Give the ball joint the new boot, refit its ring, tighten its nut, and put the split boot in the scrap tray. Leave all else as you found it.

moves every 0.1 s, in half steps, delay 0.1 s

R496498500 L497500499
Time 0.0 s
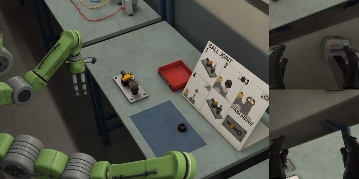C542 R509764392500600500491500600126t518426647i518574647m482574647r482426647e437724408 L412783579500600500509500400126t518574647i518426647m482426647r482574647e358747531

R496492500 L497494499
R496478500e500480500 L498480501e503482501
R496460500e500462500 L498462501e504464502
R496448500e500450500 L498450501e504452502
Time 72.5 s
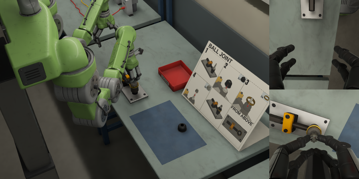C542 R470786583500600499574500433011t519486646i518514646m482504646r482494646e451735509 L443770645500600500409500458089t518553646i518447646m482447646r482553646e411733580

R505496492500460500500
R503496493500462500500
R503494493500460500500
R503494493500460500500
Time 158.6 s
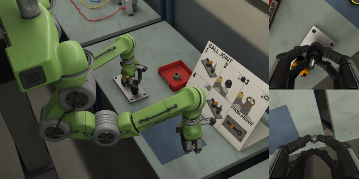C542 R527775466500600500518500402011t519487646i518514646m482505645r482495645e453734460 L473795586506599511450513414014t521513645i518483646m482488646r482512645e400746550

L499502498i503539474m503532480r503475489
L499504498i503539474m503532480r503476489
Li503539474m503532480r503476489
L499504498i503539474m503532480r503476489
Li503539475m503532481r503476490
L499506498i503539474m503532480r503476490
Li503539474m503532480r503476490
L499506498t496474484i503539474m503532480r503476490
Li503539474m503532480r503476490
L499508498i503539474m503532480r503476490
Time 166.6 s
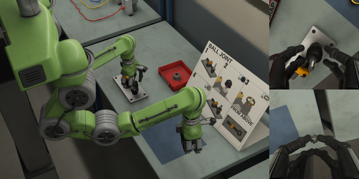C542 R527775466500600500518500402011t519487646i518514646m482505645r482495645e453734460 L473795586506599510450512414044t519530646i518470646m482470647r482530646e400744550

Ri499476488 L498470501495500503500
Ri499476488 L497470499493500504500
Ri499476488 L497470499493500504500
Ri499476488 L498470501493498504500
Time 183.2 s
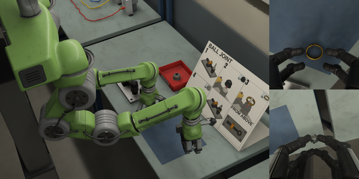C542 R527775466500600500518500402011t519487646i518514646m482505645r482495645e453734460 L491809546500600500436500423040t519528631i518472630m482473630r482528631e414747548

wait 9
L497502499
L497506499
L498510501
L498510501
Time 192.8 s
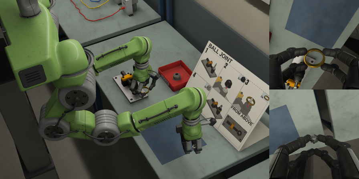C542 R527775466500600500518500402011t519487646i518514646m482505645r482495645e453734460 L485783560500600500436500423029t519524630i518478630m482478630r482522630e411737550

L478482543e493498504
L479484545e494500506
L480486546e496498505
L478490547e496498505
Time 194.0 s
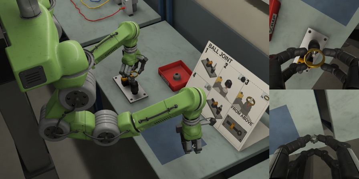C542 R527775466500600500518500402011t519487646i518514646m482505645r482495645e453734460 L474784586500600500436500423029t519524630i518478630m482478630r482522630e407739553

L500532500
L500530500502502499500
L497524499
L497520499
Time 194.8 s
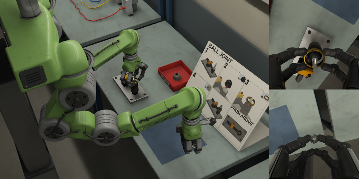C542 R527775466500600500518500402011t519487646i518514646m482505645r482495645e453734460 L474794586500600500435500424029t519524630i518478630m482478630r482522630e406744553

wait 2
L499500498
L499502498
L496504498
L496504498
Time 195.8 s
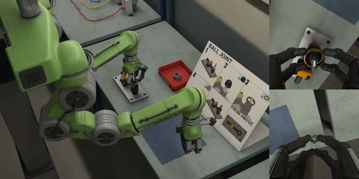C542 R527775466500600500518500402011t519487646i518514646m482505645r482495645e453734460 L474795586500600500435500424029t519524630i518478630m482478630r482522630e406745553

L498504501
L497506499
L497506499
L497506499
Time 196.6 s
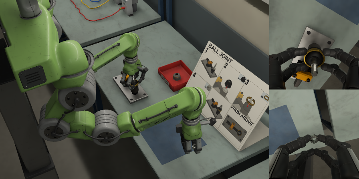C542 R527775466500600500518500402011t519487646i518514646m482505645r482495645e453734460 L474797586500600500435500424029t519524630i518478630m482478630r482522630e405746553

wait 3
Lt500496498i500508496m500508496r500490495
Lt500492497i500514494m500514493r500485493
L499500498i500515493m500515493r500484492
L500502500
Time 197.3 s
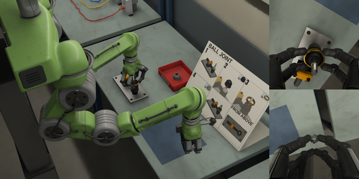C542 R527775466500600500518500402011t519487646i518514646m482505645r482495645e453734460 L474797586500600500435500424029t519523630i518478630m482478630r482522630e405746553

Lt500492496
L499504498r500483492
hold
L499504498
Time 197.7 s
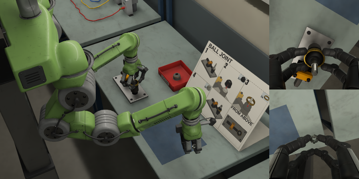C542 R527775466500600500518500402011t519487646i518514646m482505645r482495645e453734460 L474798586500600500435500424028t519523630i518479630m482479630r482522630e406746553

L497504499
hold
L497502499
L498502501
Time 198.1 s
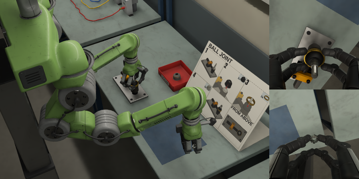C542 R527775466500600500518500402011t519487646i518514646m482505645r482495645e453734460 L474798586500600500435500424028t519522629i518479630m482479630r482522630e405746553

L498502501
L499504498
L499504498
hold
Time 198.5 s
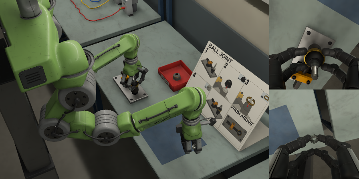C542 R527775466500600500518500402011t519487646i518514646m482505645r482495645e453734460 L474799586500600500435500424028t519522629i518479630m482479630r482522630e405747553

L498502501
hold
L497502499
hold
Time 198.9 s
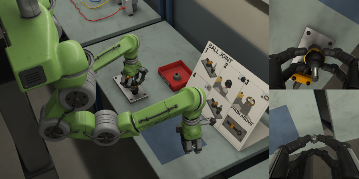C542 R527775466500600500518500402011t519487646i518514646m482505645r482495645e453734460 L474800586500600500435500424028t519522629i518479630m482479630r482522630e405747553

L497504499
hold
L500504500
hold
L500506500
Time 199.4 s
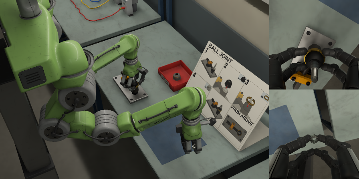C542 R527775466500600500518500402011t519487646i518514646m482505645r482495645e453734460 L474800586500600501435501424028t519523629i518479630m482479630r482523630e405747553

hold
hold
L500508500
hold
L500500500
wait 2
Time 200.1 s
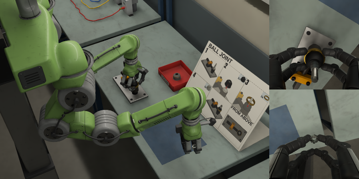C542 R527775466500600500518500402011t519487646i518514646m482505645r482495645e453734460 L474800586500600500435500424028t519523630i518479630m482479630r482523630e405747553

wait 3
L500500500
L498498501
L500496500
hold
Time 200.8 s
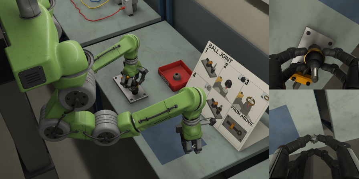C542 R527775466500600500518500402011t519487646i518514646m482505645r482495645e453734460 L474800586500600500435500424028t519523630i518479630m482479630r482523630e405747553

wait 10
Lt500494498i501511495m501511495r501487494
Lt500498499i500504498m500504498r500495498
Rt499515493i501476488 Lt500501500i500499500m500499500r500501500
Ri501476488 Lt500502500
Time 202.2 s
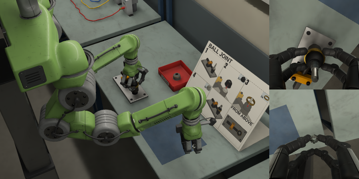C542 R527775466500600500518500402011t519487646i518514646m482505645r482495645e453734460 L474800586500600500435500424028t519523630i518479631m482479630r482523631e405747553

Ri501476488 Lt500502500i500497500m500497500r500502500
Ri501476488 Lt500503500i500497500m500497500r500502500
Lt500505500i500493500m500493500r500506500
Lr500506499
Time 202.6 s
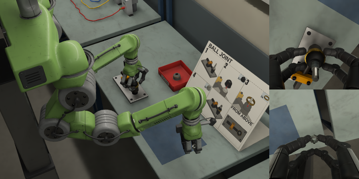C542 R527775466500600500518500402011t518487646i518514646m482505645r482495645e453734460 L474799586500600500435501424034t519526630i518476631m482476631r482526631e405747553

hold
Lt499501501r500501500
hold
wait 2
L497494499
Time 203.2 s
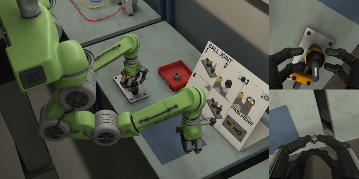C542 R527775466500600500518500402011t518487646i518514646m482505645r482495645e453734460 L474799586500600500435500424043t518530631i518471631m482471631r482530631e405747553

L497488499
L497480499
L497472499
L497466499
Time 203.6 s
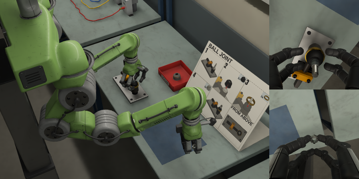C542 R527775466500600500518500402011t518487646i518514646m482505645r482495645e453734460 L474797586500600501435501424043t518530631i518471631m482471631r482530631e405746553

L497460499
L499456498
L500454500
L500452500
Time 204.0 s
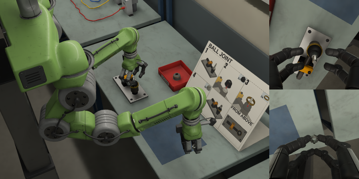C542 R527775466500600500518500402011t518487646i518514646m482505645r482495645e453734460 L474788586501600501435501424043t518530631i518471631m482471631r482530631e406741553

L498456501
L497472499
hold
hold
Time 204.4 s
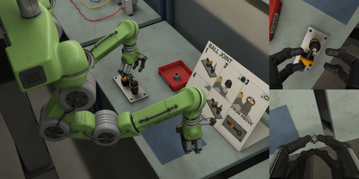C542 R527775466500600500518500402011t518487646i518514646m482505645r482495645e453734460 L474781586500600501435501424043t518530631i518471631m482471631r482530631e407737553

hold
R491498515500494500500 L497490502t500504502i500496502m500496502r500504502
R483498532500488500500 L494482506t500502500i500498500m500498500r500502500
R476498544500486500500 L490480514t500505504i500493506m500493506r500507506
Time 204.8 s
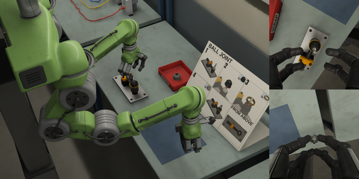C542 R526775468500600500520500402011t518487646i518514646m482505645r482495645e453734460 L474779587500600501435501424046t518532632i518469632m482469632r482532632e407737553

R475498542500486500500 L487484518t500504505i500494506m500494506r500505506
R484498527500490500500 L489490512
R492498510 Lr500501502
R495498508502496499500 L497496502t500502502i500499502m500499502r500501502
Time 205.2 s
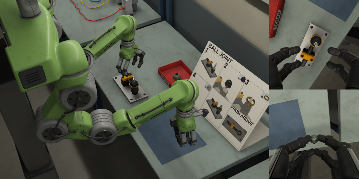C542 R522775476500600499528499404011t518487646i518514646m482505645r482495645e450734461 L472777590500600500435500424057t518536637i518463637m482463638r482537638e407735554

R488498526503490501500 L493490512t500505506i500496505m500496505r500504505
R499498498500500500500 L499498498t500503503i500498503m500498503r500502503
Rt501515493i499476488 L500504493t500505507i500494507m500494507r500506507
R501500487i499476488
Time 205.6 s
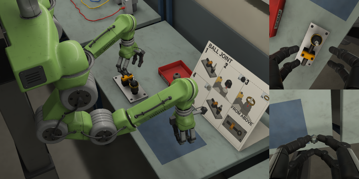C542 R522775476501600499529499404011t518487646i518514646m482505645r482495645e450734461 L472777590500600500435500424064t518540641i518459641m482459641r482541641e407734554

Ri499476488 Lt500503504
Ri499476488 Lt500503501
Ri499476488 Lt500504500i500497500m500497500r500503500
R501498509500496500500i499476488 L499498506t500506500i500495500m500495500r500505500
R506498525500492500500i499476488 L499496513t500501500i500499500m500499500r500501500
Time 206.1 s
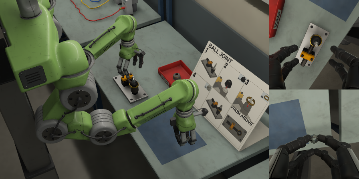C542 R522775476500600500529500404011t519487646i518514646m482505645r482495645e450734461 L472777590500600500435500424077t518546646i518454646m482454646r482546646e407735554

R508500538500488500500i499476488 L500496522t500504500i500496500m500496500r500504500
R505500544500486500500i499476488 L500496526t500501500i500500501m500500501r500500501
R502500551502484499500i499476488 L500494529t500506500i500494500m500495500r500506500
R499500558502484499500i499476488 L497494528t500502500i500501500m500501500r500500499
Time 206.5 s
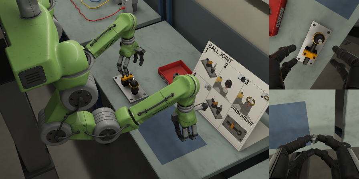C542 R524775483500600499537499407011t519487646i518514646m482505645r482495645e453733463 L472776594500600500435500424083t518550646i518450647m482450647r482550647e409734556

R496502560500482500500i499476488 L494494532t500505500i500495500m500495500r500505500
R493500564500480500500i499476488 L494494535t500502500i500500499m500499500r500499500
R487500565502478499500i499476488 L493494538t500504500i500494500m500494500r500505500
R484500567502478499500 L493494538i500498500m500498500r500501500
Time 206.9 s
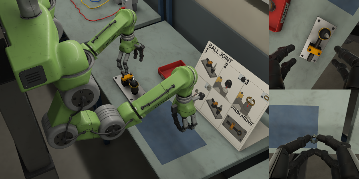C542 R524775497500600499550499414011t519487646i518514646m482505645r482495645e456733467 L472775602500600500435500424091t518554647i518448646m482447647r482552647e412733559

R479500568502478499500 L492494539t500503500i500495500m500495500r500506500
R476498570502478499500 L488494541t500504500i500498500m500498500r500503500
R473500572503476501500 L488492541i500495500m500495500r500505500
R467500574501474502500 L487492539t500504500m500497500
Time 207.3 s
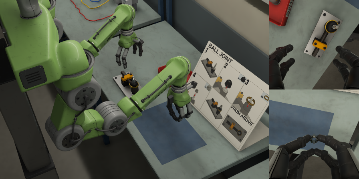C542 R520776510501600499562499422011t519487646i518514646m482505645r482495645e457733471 L471774609500600500435500424098t518558647i518444647m482443647r482557647e413733562

R465500575500474500500 L485492540i500495500m500495500r500505500
R460502575502476499500 L483492540t500505500
R459502574503476501500 L483492540t500503500i500496500m500496500r500504500
R458498572503474501500 L480494539t500505500i500496500m500496500r500504500
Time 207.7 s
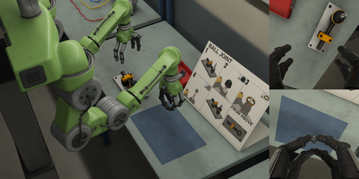C542 R512776529501600499577499436011t519487646i518514646m482505645r482495645e458733478 L467773619500600500435500424109t518564647i518438647m482438647r482562647e415732568

R457498570503474501500e502484532 L479494537t500502500i500496500m500495500r500505500
R456500569502474499500e499480532 L477492538t500504500i500496500m500495500r500505500
R455502567500474500500 L475492540i500496500m500496500r500504500
R455502567501474502500 L474494538t500505500i500495500m500496500r500504500
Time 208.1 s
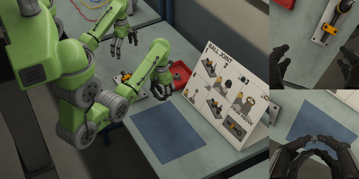C542 R505776542501600500586499450011t519487646i518514646m482505645r482495645e458730483 L464772627500600500435500424118t518567647i518434647m482433647r482567647e416730571

R454498565503476501500 L476494537i500496500m500496500r500503500
R455500562503476501500 L475496535t500504500i500496500m500496500r500504500
R455502560503476501500 L476496532i500497500
R454502558503476501500 L476494530
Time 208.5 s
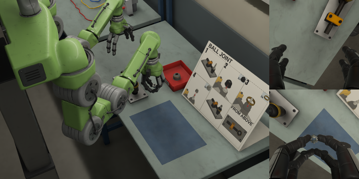C542 R495777557500600499594500466011t519487646i518514646m482505645r482495645e457729491 L459771635500600500435500424126t518573646i518428647m482427647r482572647e416730575

R454502554502478499500 L478494528
R455502548502480499500 L478494528
R457502544503480501500 L478496526
R459502540501482502500 L479498523
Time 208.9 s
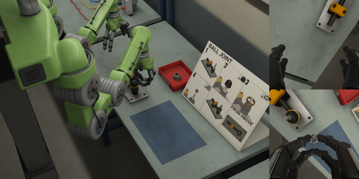C542 R486778569501600500598499482011t519487646i518514646m482505645r482495645e456728499 L454770642500600500435500424126t518574646i518426646m482426647r482574647e415729579

R463504538501482502500 L481496522
R465506534502484499500 L482496521
R465508530502486499500 L483496518
R467508526503486501500 L485496514
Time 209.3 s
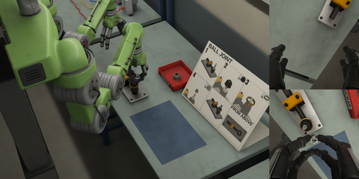C542 R478779578500600499600500495011t519487646i518514646m482505645r482495645e454726505 L451770648500600500435500424126t518574646i518426646m482426647r482574647e415728583

R478508517503490501500 L488496508
L494498502
R497498499
hold
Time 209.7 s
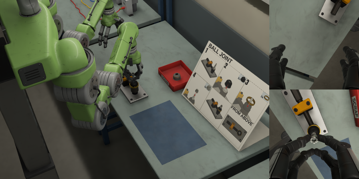C542 R474781582500600500600500502011t519487646i518514646m482505645r482495645e452727508 L448770651500600500435500424126t518574646i518426646m482426647r482574647e415728584

hold
hold
hold
L500496496
hold
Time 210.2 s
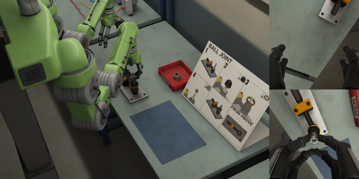C542 R474781582500600501600500502011t519487646i518514646m482505645r482495645e452727508 L448770650500600500435500424126t518574646i518426646m482426647r482574647e415728584

R500498496
hold
hold
R498502497
